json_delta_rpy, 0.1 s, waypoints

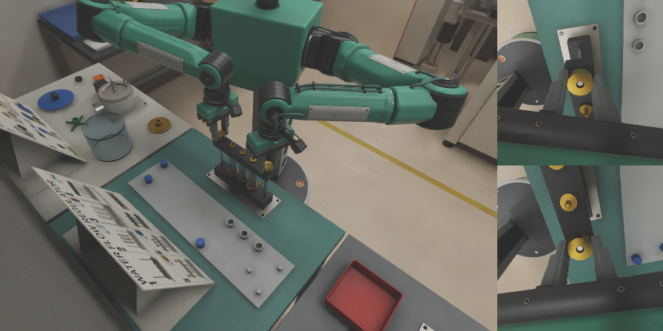R 461 36 185, 0 0 -100, 93 -36 0, 27. L 513 208 184, 0 0 -100, 81 -59 0, 29. Camera 1052 388 826, -60 -26 -75, -42 91 2

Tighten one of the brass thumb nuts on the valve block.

{"right": {"position": {"x": 1.4, "y": -0.1, "z": 0.2}, "rotation": {"roll": 0.2, "pitch": -0.4, "yaw": -11.5}, "grip": 0.00}, "left": {"position": {"x": -0.2, "y": 0.6, "z": -2.5}, "rotation": {"roll": -0.1, "pitch": 0.0, "yaw": -11.5}, "grip": 0.00}}
